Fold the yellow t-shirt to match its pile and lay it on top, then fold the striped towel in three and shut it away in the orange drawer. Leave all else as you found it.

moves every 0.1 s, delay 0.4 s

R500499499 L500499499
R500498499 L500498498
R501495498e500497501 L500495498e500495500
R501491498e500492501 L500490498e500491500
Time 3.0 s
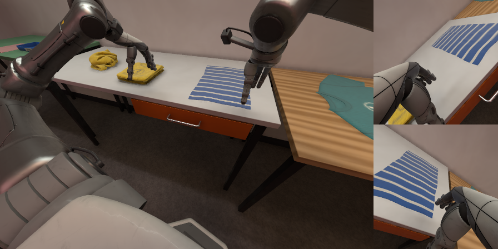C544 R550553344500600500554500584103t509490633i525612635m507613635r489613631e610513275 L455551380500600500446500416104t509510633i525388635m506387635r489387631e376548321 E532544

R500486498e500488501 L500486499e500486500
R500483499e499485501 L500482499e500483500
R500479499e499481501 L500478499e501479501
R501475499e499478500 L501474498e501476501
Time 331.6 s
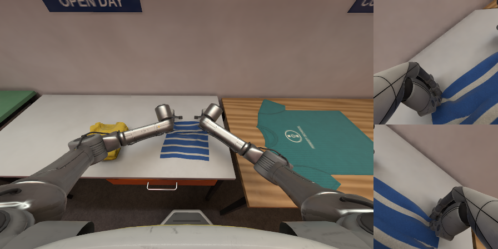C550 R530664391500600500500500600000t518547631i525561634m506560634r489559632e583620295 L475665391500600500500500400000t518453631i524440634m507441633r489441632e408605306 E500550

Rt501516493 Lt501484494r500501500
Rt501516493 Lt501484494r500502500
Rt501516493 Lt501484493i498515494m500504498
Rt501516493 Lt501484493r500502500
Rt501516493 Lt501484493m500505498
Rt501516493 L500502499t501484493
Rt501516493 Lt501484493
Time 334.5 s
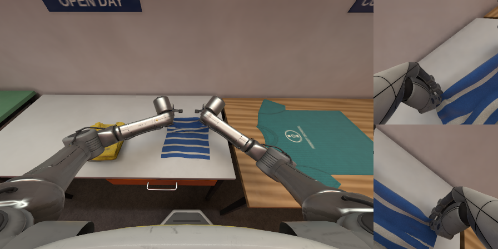C550 R530652390500600500500500600000t518547632i525561635m506560635r489556632e586617297 L475652390500600500501500400000t519451632i526440636m506442635r489446632e405600308 E500550

R500475490t501519492 L500475490t501483492
R500476490t501519492 L499475490t501483492
R500476490t501519492 L500475490t501483492
R500476489t502519492 L501476489t501483492e495489504
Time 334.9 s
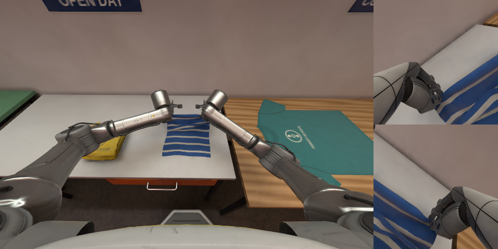C550 R530641388500600500500500600000t518547632i526560635m507559635r489555632e588614298 L475641388500600500501500400000t519451632i526440636m506442635r489446632e402596310 E500550

R500476488t502519492r500499500 L500476488t501483492
R500476487t502519491i496485494 L500476487t501483492
R500476486t502519491m499492496 L501476486t501483492
R500478486t502519491 L500478486t501483492
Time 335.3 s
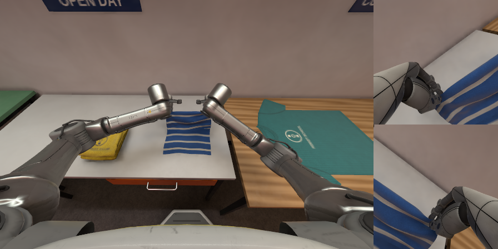C550 R530631384500600500500500600000t518547632i526560635m507560635r489555632e589613300 L475631384500600500501500400000t519451632i526440636m506442635r489446632e400593310 E500550

R500481487t502519491 L500481487t501483492
R500484489t502519492 L500484488t501483492
R500488491t502519492 L500488491t501483492
R500492494t502519492e502495503 L500492494t501483492
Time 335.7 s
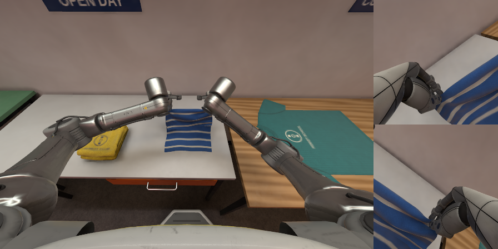C550 R530620378500600500500500600000t518547632i525560635m507560635r489554632e590611301 L475620378500600500501500400000t519451632i526440636m506442635r489446632e398589311 E500550

R500496497t502519491 Lt501483492
Rt502519491 Lt501483492
Rt502519491 Lt501483492
Rt502519491 Lt501483492
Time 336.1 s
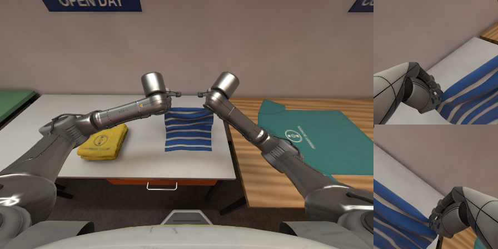C550 R530614374500600500500500600000t518547633i524560636m506559635r489554632e590610302 L475614374500600500501500400000t519451632i526440636m506442635r489446632e397587312 E500550

Rt502519491 Lt501483492
Rt502519491 Lt501483492
Rt502519491 Lt501483492
Rt502519491 Lt501483492
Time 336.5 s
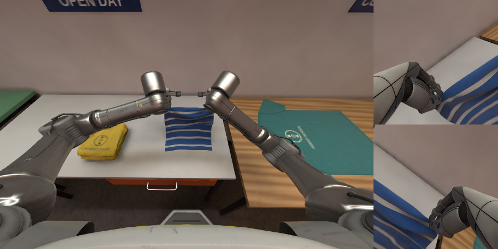C550 R530613373500600500500500600000t518547633i524560636m506559635r489554632e591609303 L475613373500600499501499400000t519451632i526440636m506442635r489446632e397586312 E500550

R501501500t502519491 L501501500t501483492
R501504502t502519491 L501504502t501483492
R500508505t502519492i498484494 L500508504t501483492
R500512507t502519492 L500512505501501499500t501483492
R500516507t502519491 L500516505t501483492
R500519505t502520491m500492497r500499500 L500519503t501483492
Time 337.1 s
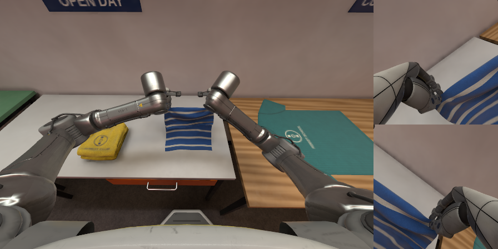C550 R530613373500600500500500600000t518547633i524560636m506559635r489554632e591609303 L475613373500600499501499400000t519451632i526440636m506442635r489446632e397587312 E500550

R500522503t502520491 L500521501t501483492e501508496
R501523501t502520491 L500522499t501483492e500508495
R500521498t502520491m499492496 L500522497t501483492
R500519496t502521491 L500519495t501483492
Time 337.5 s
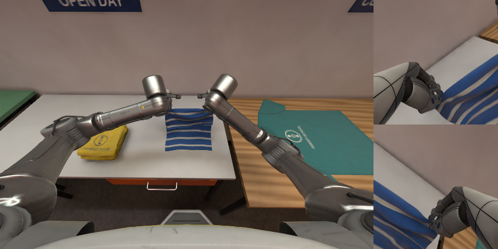C550 R530618377500600500500500600000t518547633i526559636m506559635r489554632e590610302 L475618376500600500500500400000t519451632i526440636m506442635r489446632e397589311 E500550

R500517490t502521491 L500517489t501483492
R500515484t502521491 L500515482t501483492
R501514480t502520490 L500514479t501483492
R501513480t502520490i496484493 L500513479t501483492
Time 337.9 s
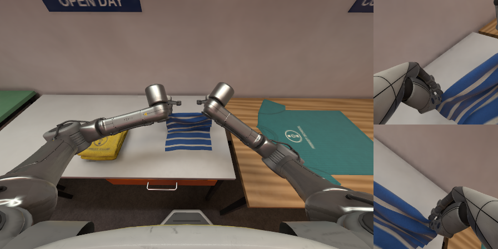C550 R530628378500600500500500600000t518547633i526559636m507559636r489553632e591614298 L475628376500600500500500400000t519451632i526440636m506442635r489446632e397593309 E500550

R501513481t502520490m500491496 L501513480t501483492
R501514482t502521490 L501514480t501483492
R501513482t502521491 L501514481t501483492e497508492
R500514481t502521491 L500513481t501483492
